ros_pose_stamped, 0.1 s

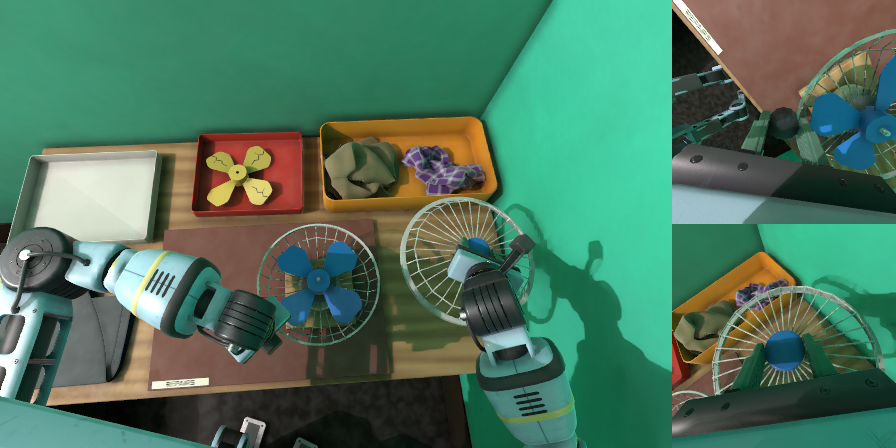R 680 -287 1048, 70 -3 -72, -5 -100 0, 50. L 395 49 970, -2 1 -100, 91 -41 -2, 37. Base. Camera 375 -83 1729, 35 10 -93, 34 -94 3
right_pose: {position: {x: 0.6800, y: -0.2873, z: 1.0478}, orientation: {x: 0.926, y: -0.025, z: 0.377, w: 0.008}}
right_gripper: {position: 0.0498}
left_pose: {position: {x: 0.3947, y: 0.0489, z: 0.9701}, orientation: {x: -0.839, y: -0.544, z: 0.005, w: 0.007}}
left_gripper: {position: 0.0369}
base: {forward: 0.0000, left: 0.0000, turn_left: 0.000}

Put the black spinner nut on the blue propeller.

right_pose: {position: {x: 0.6797, y: -0.2872, z: 1.0485}, orientation: {x: 0.926, y: -0.024, z: 0.377, w: 0.007}}
right_gripper: {position: 0.0390}
left_pose: {position: {x: 0.4453, y: 0.0214, z: 0.9821}, orientation: {x: -0.799, y: -0.601, z: 0.002, w: 0.004}}
left_gripper: {position: 0.0250}
